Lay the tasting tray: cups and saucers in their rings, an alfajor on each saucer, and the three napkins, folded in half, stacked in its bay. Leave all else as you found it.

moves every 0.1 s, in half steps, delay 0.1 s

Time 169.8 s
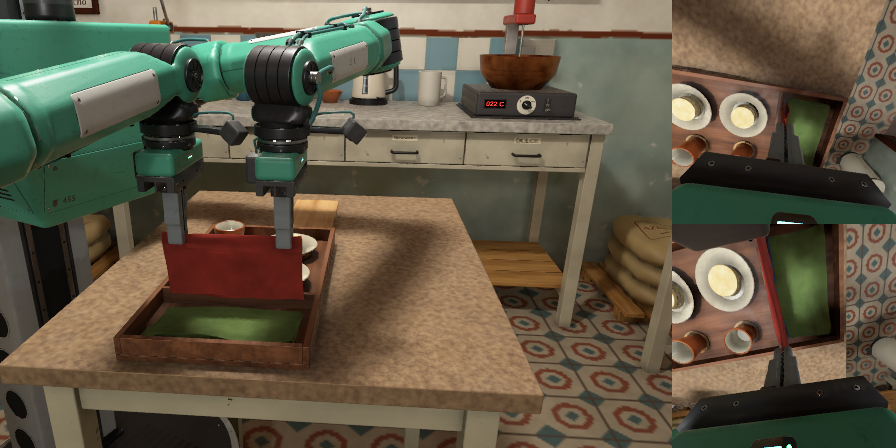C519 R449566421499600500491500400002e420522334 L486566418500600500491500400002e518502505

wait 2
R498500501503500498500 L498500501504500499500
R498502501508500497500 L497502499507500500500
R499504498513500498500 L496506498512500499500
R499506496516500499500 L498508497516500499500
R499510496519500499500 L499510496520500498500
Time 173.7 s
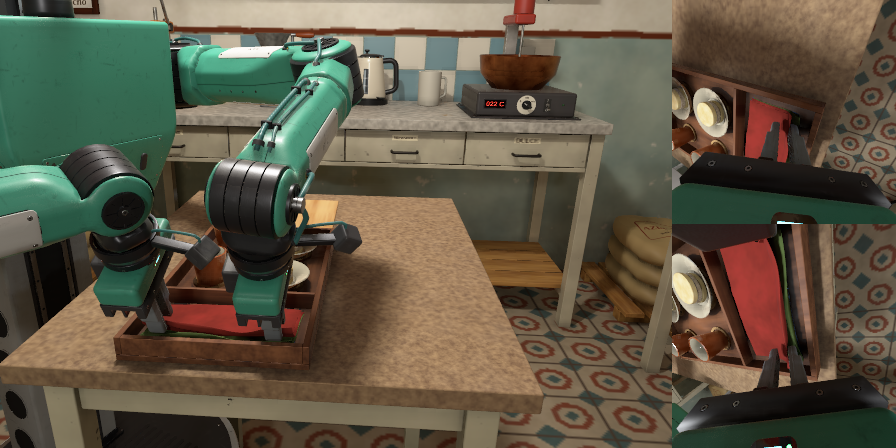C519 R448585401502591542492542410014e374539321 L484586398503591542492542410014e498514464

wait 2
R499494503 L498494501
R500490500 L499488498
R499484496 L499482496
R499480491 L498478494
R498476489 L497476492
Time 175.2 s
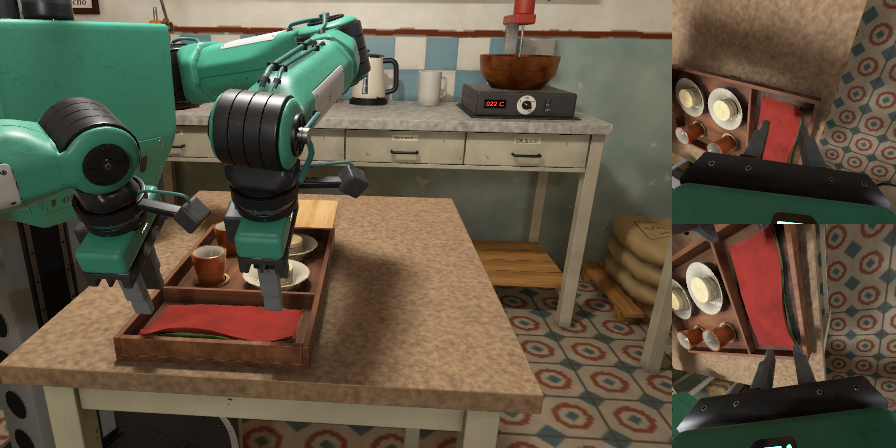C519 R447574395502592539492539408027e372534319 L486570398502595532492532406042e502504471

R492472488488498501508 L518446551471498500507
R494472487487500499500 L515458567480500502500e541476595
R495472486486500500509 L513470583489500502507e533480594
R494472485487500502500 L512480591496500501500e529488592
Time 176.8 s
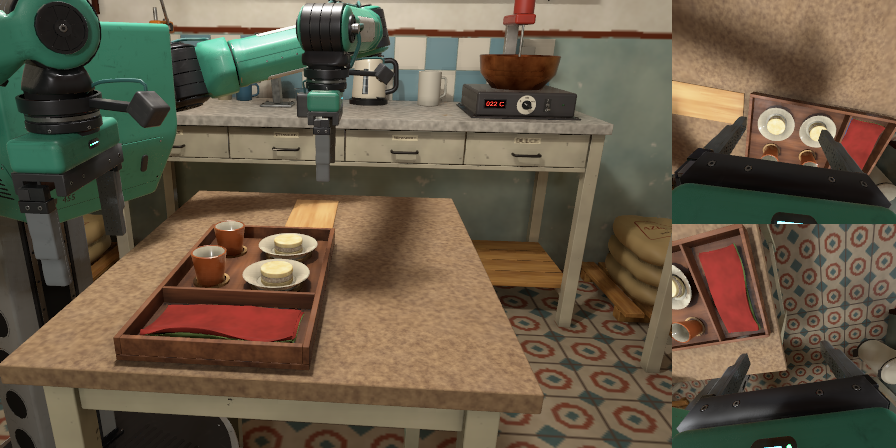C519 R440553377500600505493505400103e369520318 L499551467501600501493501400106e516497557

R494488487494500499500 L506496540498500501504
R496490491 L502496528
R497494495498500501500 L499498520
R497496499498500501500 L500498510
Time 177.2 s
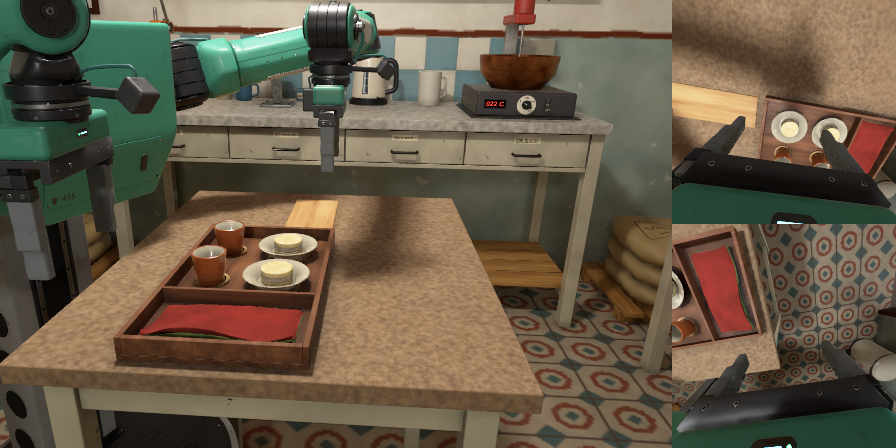C519 R439550374500600501493501400107e368519318 L500551476500600500493500400110e513499568

hold
hold
hold
hold
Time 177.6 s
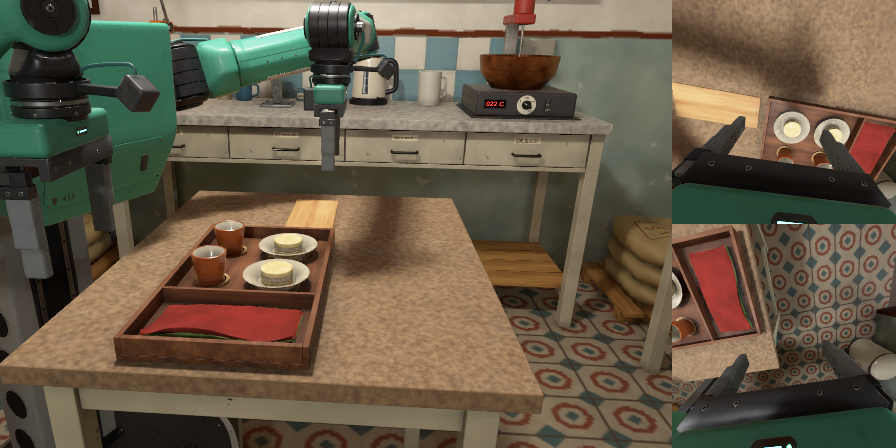C519 R438550374500600500493500400107e368519318 L501551477500600500493500400110e512499569

hold
hold
hold
hold
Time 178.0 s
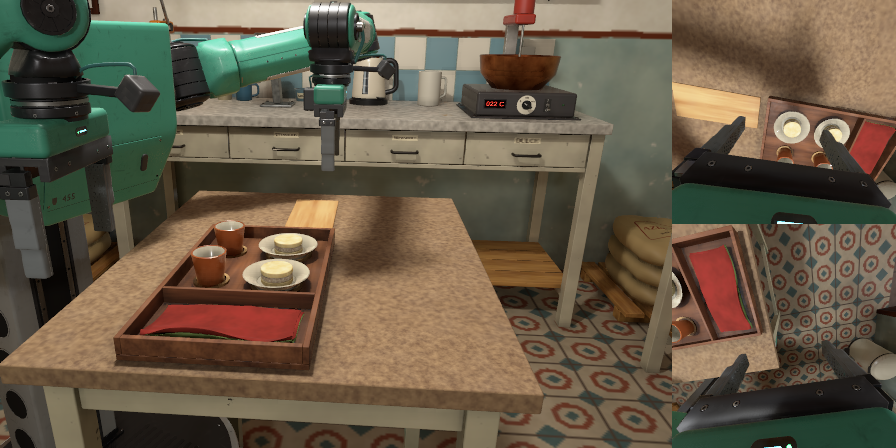C519 R438550374500600500493500400107e368519318 L501551477500600500493500400110e512499569

hold
hold
hold
hold
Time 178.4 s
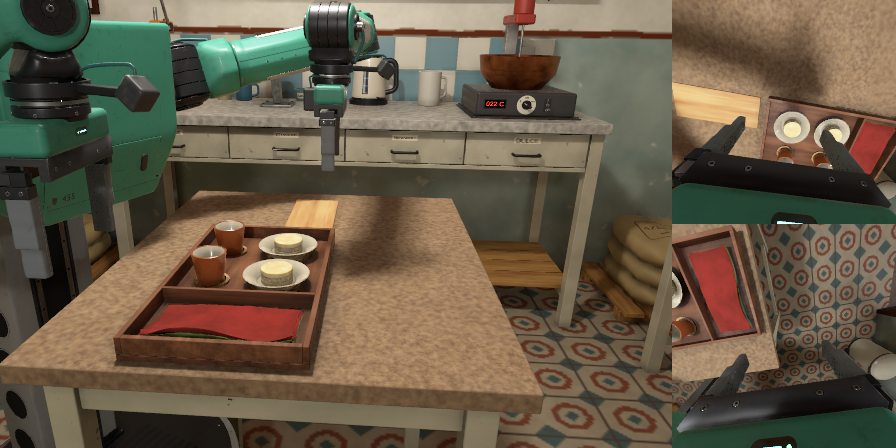C519 R438550374500600500493500400107e368519318 L501551477500600500493500400110e512499569

done
